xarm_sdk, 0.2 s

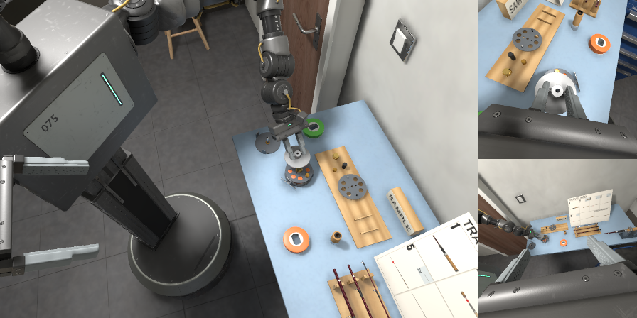R 366 -159 629, 54 61 -58, 75 -66 -1, 110. L 477 333 93, 54 -35 -77, -55 -83 0, 31. Base. Camera 643 -173 999, -31 39 -87, 87 49 -9
right.set_servo_cartesian([366.5, -159.3, 629.3, -179.2, -54.3, 47.9])
right.set_gripper_position(850)
left.set_servo_cartesian([477.0, 332.6, 92.8, -179.7, -40.1, -33.8])
left.set_gripper_position(239)
base.move(0.0, 0.0, 0.0)

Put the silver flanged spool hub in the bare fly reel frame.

right.set_servo_cartesian([366.2, -159.4, 629.5, -179.3, -54.3, 47.9])
left.set_servo_cartesian([430.4, 348.1, 92.6, -179.8, -40.1, -38.3])
left.set_gripper_position(1)
